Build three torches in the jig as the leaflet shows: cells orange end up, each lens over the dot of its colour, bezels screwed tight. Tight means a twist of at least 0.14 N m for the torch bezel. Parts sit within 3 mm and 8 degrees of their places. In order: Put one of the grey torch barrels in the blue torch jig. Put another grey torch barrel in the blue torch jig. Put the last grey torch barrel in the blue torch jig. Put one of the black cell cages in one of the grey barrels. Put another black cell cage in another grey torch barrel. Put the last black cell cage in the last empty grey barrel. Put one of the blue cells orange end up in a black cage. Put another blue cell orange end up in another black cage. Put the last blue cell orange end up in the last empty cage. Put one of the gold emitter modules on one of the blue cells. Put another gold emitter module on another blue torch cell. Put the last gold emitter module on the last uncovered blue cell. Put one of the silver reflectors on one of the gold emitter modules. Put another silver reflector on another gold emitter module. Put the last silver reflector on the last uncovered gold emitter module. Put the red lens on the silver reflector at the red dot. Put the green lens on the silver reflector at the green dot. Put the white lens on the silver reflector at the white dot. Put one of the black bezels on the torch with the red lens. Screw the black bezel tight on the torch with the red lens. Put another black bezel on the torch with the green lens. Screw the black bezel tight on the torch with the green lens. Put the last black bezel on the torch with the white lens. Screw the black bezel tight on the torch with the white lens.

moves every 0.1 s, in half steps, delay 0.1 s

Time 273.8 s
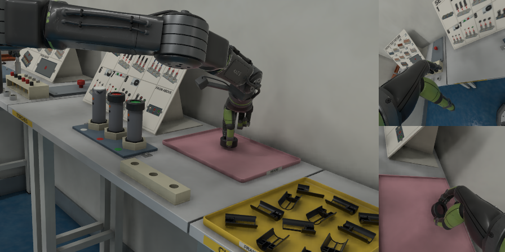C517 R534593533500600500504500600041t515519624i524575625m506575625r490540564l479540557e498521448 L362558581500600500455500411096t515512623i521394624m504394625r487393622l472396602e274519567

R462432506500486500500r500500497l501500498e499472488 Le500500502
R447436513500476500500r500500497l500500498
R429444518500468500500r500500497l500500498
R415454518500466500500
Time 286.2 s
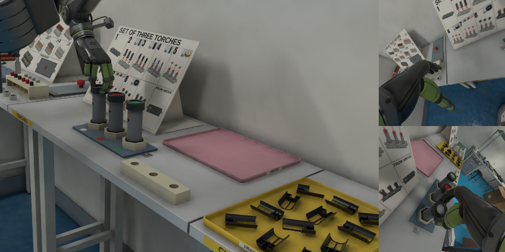C517 R441571556501600500565500424041t514518625i524574625m506574626r490543556l478542551e452486517 L361558581500600500455500411096t515512623i521394624m504394625r487393622l472396602e274519567

Rt500497500i500503500m500503500
Rt500495500i500505500m500505500
R500498498500502500500t501494500i500507500m500507500r500498504l501498502
Ri500505500r500499503l500499503
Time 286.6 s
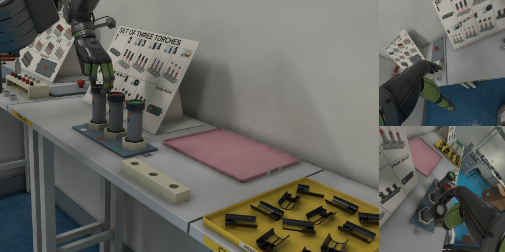C517 R442571556500600500564500423054t515512625i524580625m506580626r490542558l478541552e452486517 L362558581500600500455500411096t515512623i521394624m504394625r487393622l472396602e275519567

Rt501498500r500498507l501498506
Rt500501500r500500504l500499503
Rl501498503
R502500496r500500502l501499503
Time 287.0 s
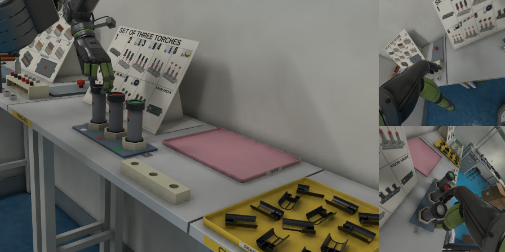C517 R442571556500600500564500423055t515511625i524582625m506582625r490541562l478539556e452486517 L362558581500600500455500411096t515512623i521394624m504394625r487393622l472396602e274519567

Rr500500502
R502498496r500500502l500500502
Rr500500502
hold
Rr500499501
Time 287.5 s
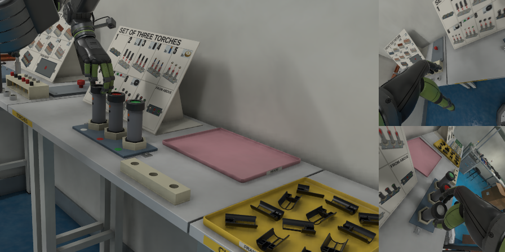C517 R442571556500600500564500423055t515512625i524582625m506582625r490541566l479539559e452486517 L362558581500600500455500411096t515512623i521394624m504394625r487393622l472396602e274519567

R502498498500482500500e510506497
R502498496500450500500e520504491
R502500496500422500500e535506484
R500498496500406502500e553514475
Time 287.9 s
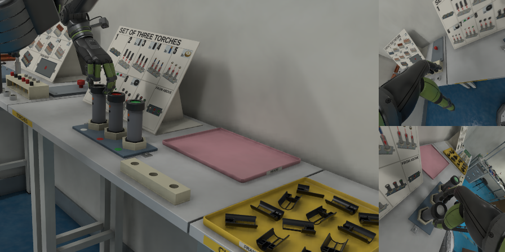C517 R442571556500600500586500450055t515512625i524582625m506582625r490540566l479539559e456486515 L362558581500600500455500411096t515512623i521394624m504394625r487393622l472396602e274519567

R500498498500398502500e560520469
R502498498502396500500
R500498498502396500500
R500498498500396500500
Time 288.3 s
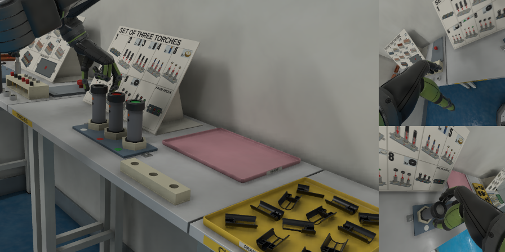C517 R442571556500600500597500526055t515512625i524582625m506582625r490540566l479539559e469487506 L362558581500600500454500411096t515512623i521394624m504394625r487393622l472396602e274519567

R500498498500396500500e559494433
R502498496502398502500
R502498496502398502500e562506417
R502498498502396502500
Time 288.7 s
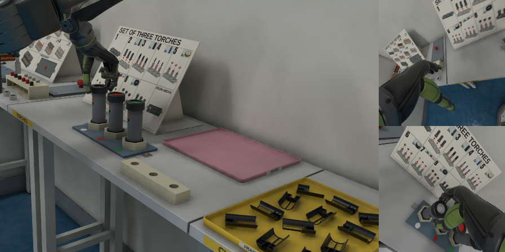C517 R442571556500600500549500587055t515512625i524582625m506582625r490540566l479539559e482487490 L362558581500600500455500411096t515512623i521394624m504394625r487393622l472396602e274519567

R502498498502406502500e538506430
R504498498500422502500
R502496500500432500500
R502496500502438500500
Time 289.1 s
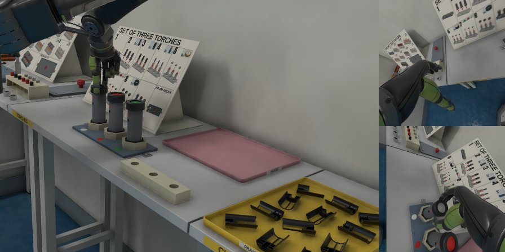C517 R442571555501600499487501599055t515512625i524582625m506582625r490540566l479539559e487487478 L362558581500600500455500411096t515512623i521394624m504394625r487393622l472396602e274519567

R502498500502446502500e503498490
R502496502502450502500e517530489
R502498502500452500500e529562488
R502500498500450500500e528578495
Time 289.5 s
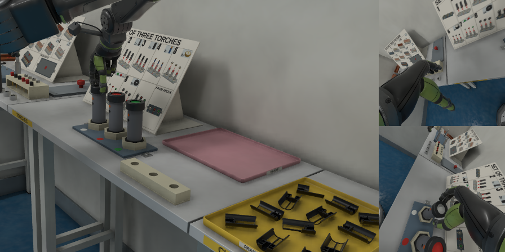C517 R442571556500600500450500587055t515512625i524582625m506582625r490540566l479539559e490493476 L362558581500600500455500411096t515512623i521394624m504394625r487393622l472396602e274519567

R500500498500440500500e524588501
R500498498502430500500e517598511
R500498498502422500500
R500498498502410500500
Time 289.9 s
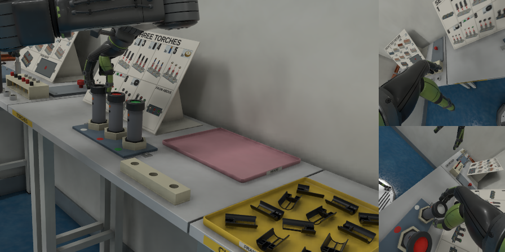C517 R442571556500600499414501551055t515512625i524582625m506582625r490540566l479539559e493511478 L362558581500600500455500411096t515512623i521394624m504394625r487393622l472396602e274519567

R498498500502402500500t500508500i500492500m500491500
R498498500500408500500t500503500i500498500m500498500
R498498498500426500500t500501500i500499500m500498500e467506562
R498500498500460500500t500504500i500495500
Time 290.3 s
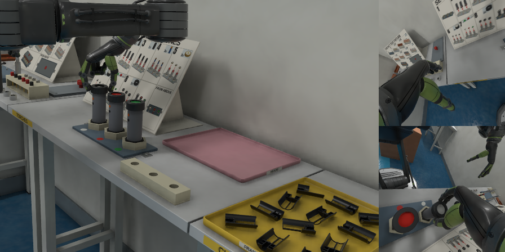C517 R442571556499600500401499487048t515516625i524579625m506578626r490540566l479539559e487516492 L362558581500600500455500411096t515512623i521394624m504394625r487393622l472396602e274519567

R500500498500498498500i500495500
R502500496500538498500i500495500
R502500496500570498500t501504499i499498499m500497499
R502498498500590500500t501510498i499495499m500494499r500500498l500501498e532482430
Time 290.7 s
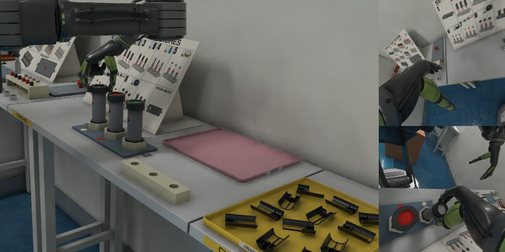C517 R442571556501600499401501510043t515518625i524575625m506578625r490540566l479539559e490516487 L362558581500600500454500411096t515512623i521394624m504394625r487393622l472396602e274519567

R502496498502598500500t502516497i499492499m500492498r500500497l501500497
R500496498502588500500t502516497i499492499m500492498l501501497e517458445
R500498498500578500500t502517497i499490499m499490498r500500497l501501497
R500498498500572500500r500500497e499448478
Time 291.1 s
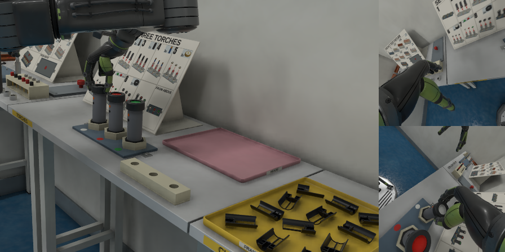C517 R442571556501600499434501575040t515520624i524574625m506576625r490540562l479540555e494507476 L362558581500600500455500411096t515512623i521394624m504394625r487393622l472396602e274519567

R500498498500566500500l500500498
R498498496500562500500t501517496m500491498r500500497l500500498e496476496
R498498496500562500500e502510500
R500498496500568500500r500501497l500501498e502522508
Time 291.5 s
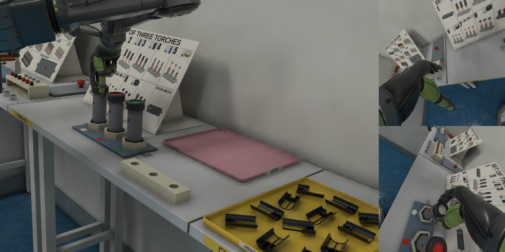C517 R442571556500600500476500597040t515520624i524573626m506576625r490540559l479540553e493503474 L362558581500600500455500411096t515512623i521394624m504394625r487393622l472396602e274519567

R502498498500576500500
R500498500500584500500
R500500500498596500500r500501499l500501499
R500500498498604500500e458492586
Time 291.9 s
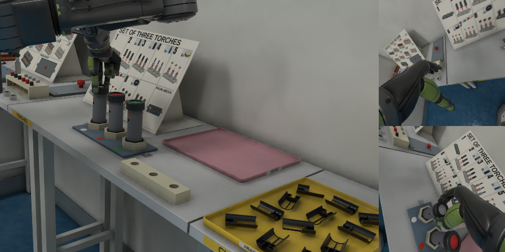C517 R442571556499600500542500591040t515520624i524573626m506576625r490541557l478541552e491505483 L362558581500600500455500411096t515512623i521394624m504394625r487393622l472396602e274519567

R500500498498606498500
R500500498498606498500i498491498r499501499
R500500498498604500500e440506583
R500500496498604500500e434482574
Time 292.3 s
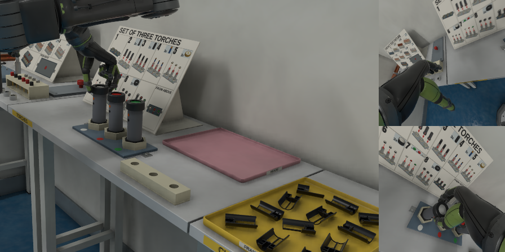C517 R442571556499600501590500543040t515520624i524573625m506576625r490542556l478542551e480505502 L362558581500600500455500411096t515512623i521394624m504394625r487393622l472396602e274519567

R500500496498606498500e421452566
R502500496498606498500e423444552
R502500496498606500500e436464539
R502500498500596500500
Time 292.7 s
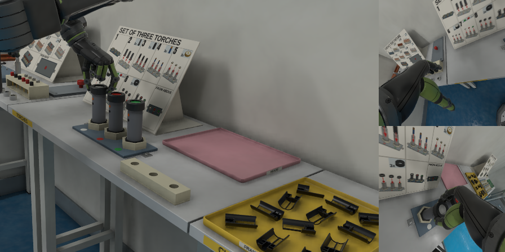C517 R442571556500600500594500465040t515520624i524573625m506576625r490542556l478542551e464495513 L362558581500600500455500411096t515512623i521394624m504394625r487393622l472396602e274519567

R502500498500572500500e475504519
R502500496498552500500e451458515
R502500496498544500500t501514497i499493498m500493498e427428514
R500498496500528500500t500506499i500498499m500498499e446452509
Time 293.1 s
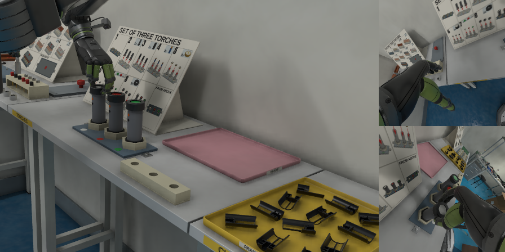C517 R442571556500600500568500426040t515519624i524573625m506575625r490542556l478542551e454488517 L362558581500600500455500411096t515512623i521394624m504394625r487393622l472396602e274519567

R500496496500506500500t500499500i500501500m500501500
R504496496500472500500t500497500i500503500m500503500e514504493
R504498496500438500500t500496500i500505500m500505500e533512486
R502498496500414500500t500493500i500508500m500507500r500499504l500500502e541510482
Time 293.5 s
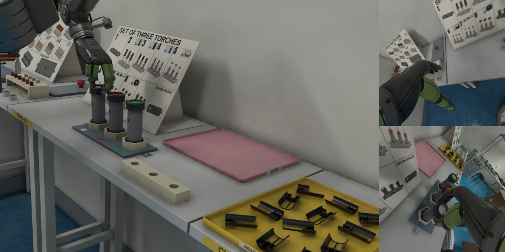C517 R442571556500600500580500441046t515516624i524576625m506579625r490542556l478542551e455487515 L362558581500600500455500411096t515512623i521394624m504394625r487393622l472396602e275519567

R498498498500400500500t500494500m500504500l500499503e553514473
R498498498500396502500i500503500m500501500r501497505l500499503e558514465
R500498498502396502500t500499500r500499505l501498505
R502496498502396500500t500501500r500500505
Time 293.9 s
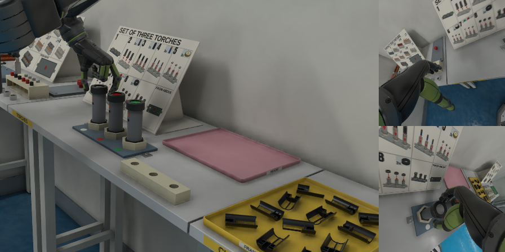C517 R442571556500600500597500524057t515510624i524582625m506582625r490540563l478540556e467488507 L362558581500600500455500411096t515512623i521394624m504394625r487393622l472396602e274519567

R500498498502398500500l501499504e553488441
R500498498502396500500r500500502l500500502
R502498496500396500500e560502423
R502498496500396502500l500500501e566524414
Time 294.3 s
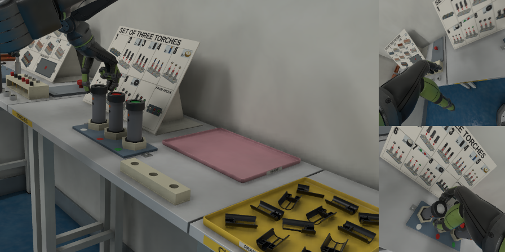C517 R442571556501600499559500581056t515511624i524582625m506582625r490540566l478539559e480487493 L362558581500600500455500411096t515512623i521394624m504394625r487393622l472396602e274519567

R502496498502398502500
R502498498502410502500
R502498500500426502500
R502498500500434502500
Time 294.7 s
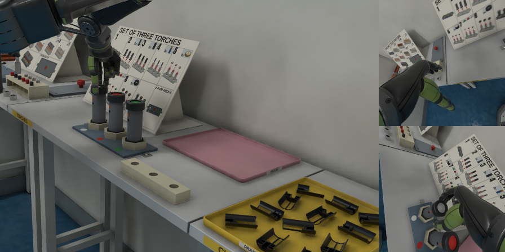C517 R442571555501600499494501600056t515511624i524582625m506582625r490540566l478539560e488491479 L362558581500600500455500411096t515512623i521394624m504394625r487393622l472396602e274519567

R502498500502440502500
R502496500502446500500e506508492
R502498502502448500500e518538491
R502498500500448500500e524566493
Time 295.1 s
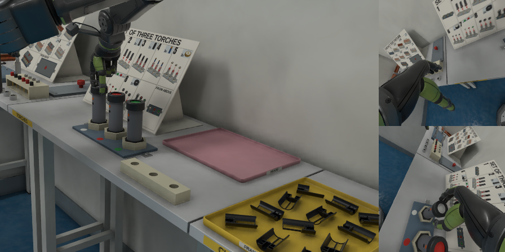C517 R442571556500600500449500586056t515511624i524582625m506582625r490540566l478539560e490494476 L362558581500600500455500411096t515512623i521394624m504394625r487393622l472396602e274519567

R502498498500442500500e524584497
R500498498500432500500e516592509
R500498498502424500500e505584522
R500500498502414500500
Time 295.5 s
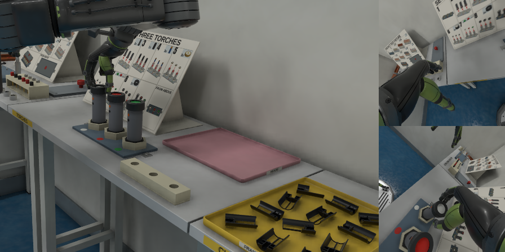C517 R442571556500600500412501548056t515511624i524582625m506582625r490540566l478539560e494512478 L362558581500600500455500411096t515512623i521394624m504394625r487393622l472396602e274519567

R498500498500404500500t500505500i500495500m500495500
R498498500500406500500t500502500i500499500m500499500
R498498500500418500500t500508499i500497500m500497499r500500499l500500499
R498500498500450500500t500504500i500495500m500495500r500500501l501500500
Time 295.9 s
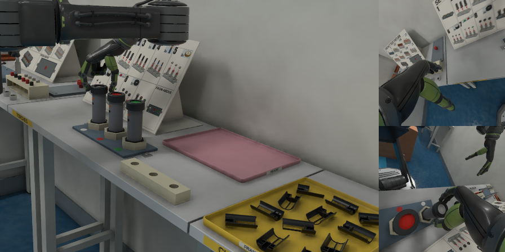C517 R442571556500600500401500490050t515515624i524579625m506580625r490540566l478539559e488519492 L362558581500600500455500411096t515512623i521394624m504394625r487393622l472396602e274519567

R500500498500482498500t500504500i500495500m500495500r500500501
Rt500499500i500496500m500496500r500500501
Rt500501500i499500500m500499500
R500500498t501508499i499497500m500497499r500500498l500500499
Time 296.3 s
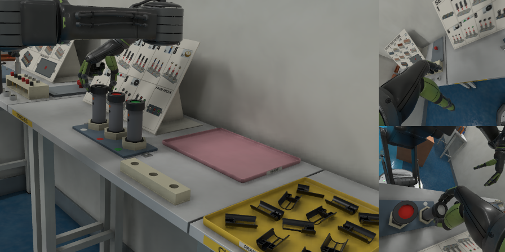C517 R442571556500600500402500482044t515516624i524575625m506576625r490540566l479539560e487519494 L362558581500600500455500411096t515512623i521394624m504394625r487393622l472396602e274519567

Rt501515498i499494499m500494498r500500497l500500497
Rt501517497i500492499m500492498
Rt501517497i500491499m500491498r500500497l501500497
R502498498500516500500r500500497e507494486
R502500498500546500500l501500498
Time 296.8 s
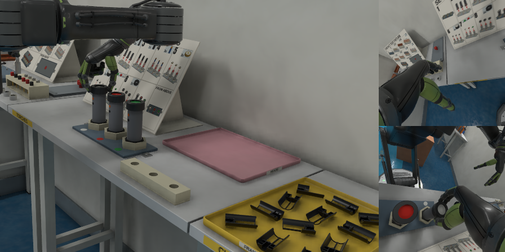C517 R442571556500600500401500483041t515519624i524574625m506575625r490540563l479539556e487518493 L362558581500600500455500411096t515512623i521394624m504394625r487393622l472396602e274519567

R502500496500574500500r500500497l500500498e531488440
R502500496502594500500
R502500498502596500500r500501497l500500498e527472433
R502498498500586500500e515456449
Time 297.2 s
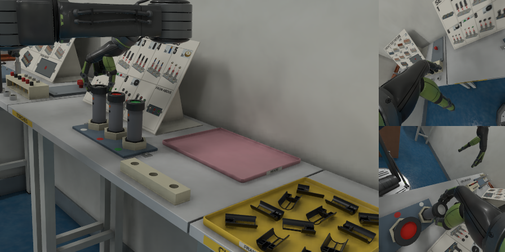C517 R442571556501600500409501541040t515519624i524574625m506576625r490540560l479540554e493514479 L362558581500600500455500411096t515512623i521394624m504394625r487393622l472396602e274519567

R502500498500580500500
R500500498500574500500r500501498l500501499
R500500496500566500500
R500500494500562500500e498490498
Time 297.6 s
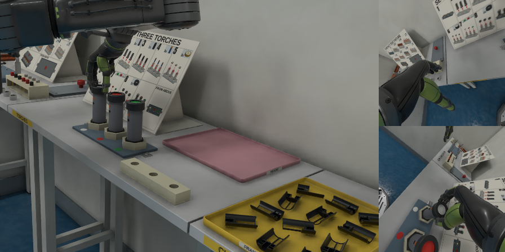C517 R442571556500600500446501584040t515519624i524574625m506576625r490541557l479540552e494505474 L362558581500600500455500411096t515512623i521394624m504394625r487393622l472396602e274519567

R500500496500566500500r499501499l500501499
R500502498498572500500
R500500498498576500500
R500502498500586498500r500502499
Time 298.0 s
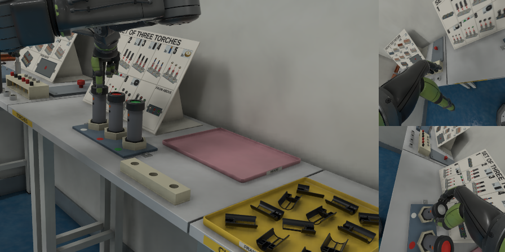C517 R442571556500600500495500600040t515519624i524574625m506576625r490542556l478541551e493506477 L362558581500600500455500411096t515512623i521394624m504394625r487393622l472396602e274519567

R500502498498598498500
R500502498498604500500e459498588
R500502498498604498500
R500502496498606498500e441500591
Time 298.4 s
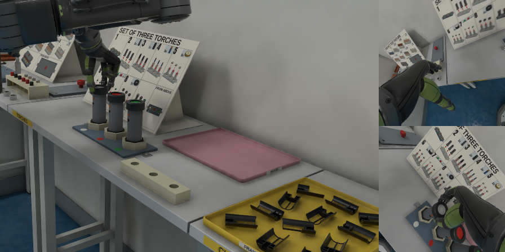C517 R442571556500600501571500571040t515519624i524574625m506575625r490543556l478541551e485506494 L362558581500600500455500411096t515512623i521394624m504394625r487393622l472396602e274519567

R500502496496606500500e436492581
R500502496496606500500e428464572
R500502494496606498500e421444562
R500502494496606498500e426452550
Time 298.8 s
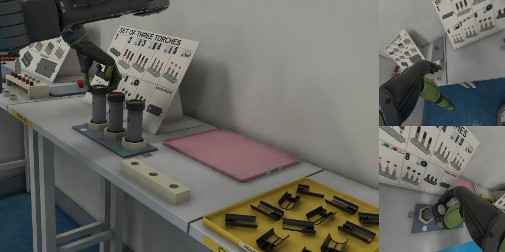C517 R442571556500600501600500498040t515519624i524574625m506575625r490543556l478541551e471499509 L362558581500600500455500411096t515512623i521394624m504394625r487393622l472396602e274519567

R500502496498606500500e446484539
R502502496498588500500
R502502496498558502500e483508515
R498502494498538502500e461462512
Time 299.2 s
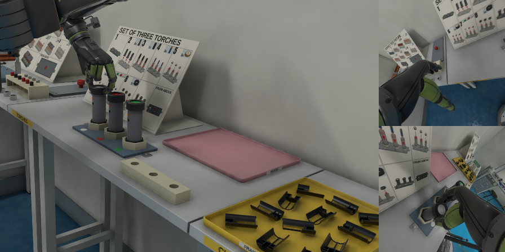C517 R442571556501600500582500443040t515519624i524573625m506575625r490543556l478541551e463497515 L362558581500600500455500411096t515512623i521394624m504394625r487393622l472396602e275519567

R498502494498534500500e437434513
R500502496498532500500t502514498i499494499m500494499e437442511
R500500498500522502500t501505500i499498500m500498500
R502500498500504502500t500499500i500501500m500501500
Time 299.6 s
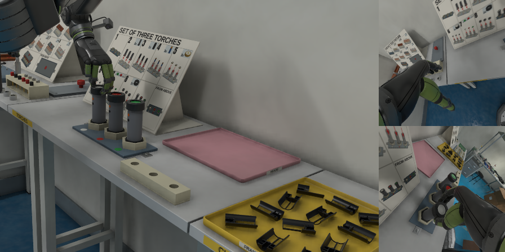C517 R442571556501600500566500425041t515519624i524573625m506575625r490543556l478541551e452486517 L361558581501600500455501411096t515512623i521394624m504394625r487393622l472396602e274519567

R502500496498472502500t500497500i500503500m500503500e508502496
R500500496498438502500t500496500i500505500m500505500e525508489
R498498496500414500500t500494500i500508500m500506500r500499502l501498502e539508482
R498496496502402500500t499494500i500506500m500504500r500498506l501498505e553512473
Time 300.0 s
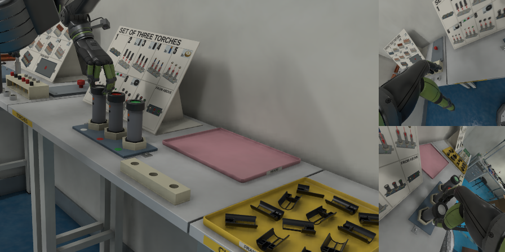C517 R442571556500600499590500456051t515513624i524579626m506580625r490543556l478541551e458487514 L362558581500600500455500411096t515512623i521394624m504394625r487393622l472396602e275519567

R498498498500398502500t500497500r500498504l501498505e558512465
R500498500500396502500t499500500r500498506
R502496498502396500500t500501500r500499505l500500502
R502498498502396500500l500500502e553486439
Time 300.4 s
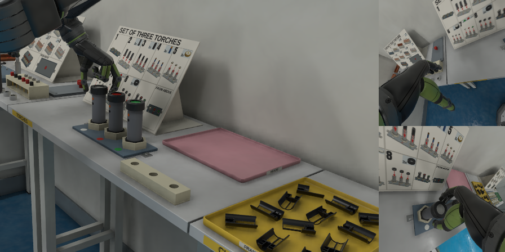C517 R442571556500600499594500533056t515511624i524582626m506582625r490540563l479539557e470487505 L362558581500600500454500411096t515512623i521394624m504394625r487393622l472396602e274519567

R500498498502396502500t500501500
R500498496500396502500r500500501l500500502e562502421
R502498496500396500500r500500501e566524416
R502496498502398502500
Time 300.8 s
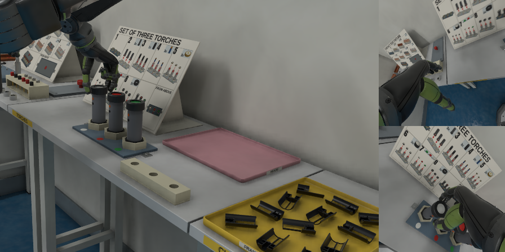C517 R442571556500600499550501586056t515511624i524582626m506582625r490540565l478539559e483489488 L362558581500600500455500411096t515512623i521394624m504394625r487393622l472396602e274519567

R504498498502412502500
R504498500502426502500
R500498500500432502500
R502498500500438502500
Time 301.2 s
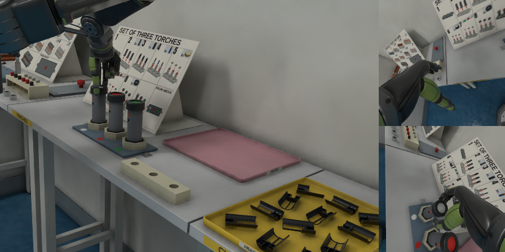C517 R442572555500600499481501598056t515512624i524582626m506582625r490540566l478539559e489490478 L362558581500600500455500411096t515512623i521394624m504394625r487393622l472396602e274519567

R502496502502446500500e511516487
R502496502502450500500e521550489
R502498498502448500500e525568489
R502500498502438500500e522584499
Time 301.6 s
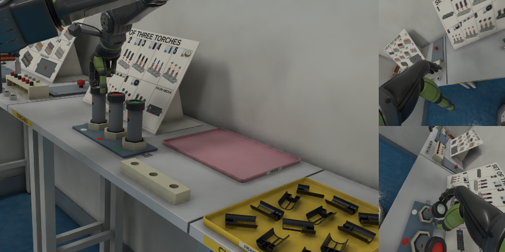C517 R442571556500600499449501586056t515512624i524582626m506582625r490540566l478539559e492499475 L362558581500600500455500411096t515512623i521394624m504394625r487393622l472396602e274519567

R500500498500430500500e515594511
R500500498500424500500
R500498498500412500500
R498496500502402500500t500506500i499494500m500494500
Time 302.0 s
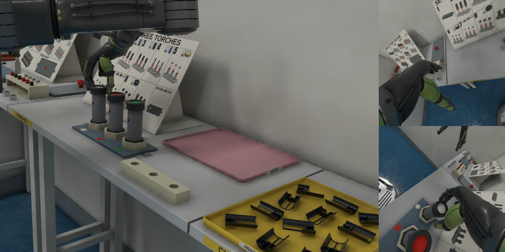C517 R443571556501600499411501546056t515512624i524582626m506582625r490540566l478539559e493514481 L362558581500600500455500411096t515512623i521394624m504394625r487393622l472396602e274519567

R498498500502406500500t500502500i499499500m500499500
R498500498500422500500t501508499i499496499m500496499r500500499l501500499
R498500498500454500500t500504500i500495500m500495500r500499500l501500501
R500500498500490500500t500504500m500495500r500500501
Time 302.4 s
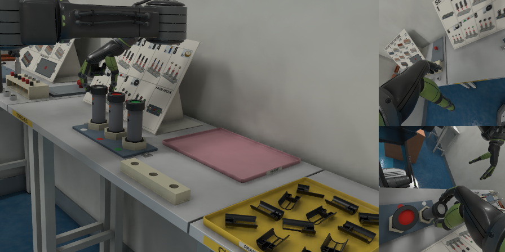C517 R442571556499600500401499485046t515517624i523578625m506578625r490540566l479539559e487518493 L362558581500600500455500411096t515512623i521394624m504394625r487393622l472396602e274519567

R502500496500528498500t500498500m500499500r500500501l500500501e511492479
R502500496500558498500t500506499i500499499m500499499r500500499l500500499
R502500498500578500500t501513498i500497499m500496499r500500497l500500497e529482440
R502500498500590500500t502519497i499494499m500493498
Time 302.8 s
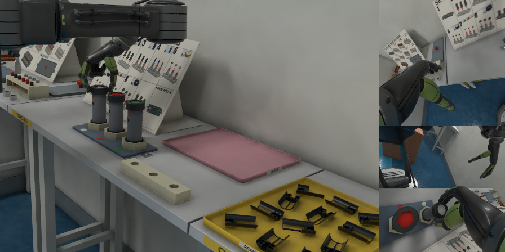C517 R442572556500600500401500512043t515518624i524576625m506576625r490540566l479539559e491516485 L362558581500600500455500411096t515512623i521394624m504394625r487393622l472396602e274519567

R502498498500590500500t502516497i499493499m500492498r500500497l501500497
R500498498502584500500t502516497i499491499m499490498r500500497e514462453
R500498498502576500500i499490499r500500497l501501498
R500498498500568500500r500500497l500501498e499454482
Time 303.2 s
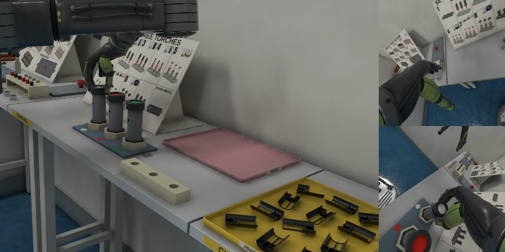C517 R442572556501600500429500570041t515520624i524576625m506576625r490540562l479539556e494508475 L362558581500600500455500411096t515512623i521394624m504394625r487393622l472396602e274519567

R500498498500564500500m500491498r500500497l500500498
R498500496498564500500l500500498e500502500
R498500496498568500500r500501497l500501498e504532506
R502498498500572500500
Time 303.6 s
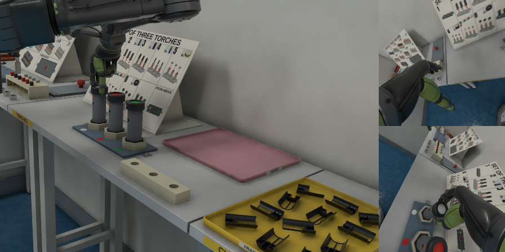C517 R442572556500600499477501597041t515520624i524576625m506576625r490540558l479540553e494507474 L362558581500600500455500411096t515512623i521394624m504394625r487393622l472396602e274519567

R502500498500580500500
R500500498500590500500r499501499l500501499
R500500498500594498500e470494574
R500500498498594498500
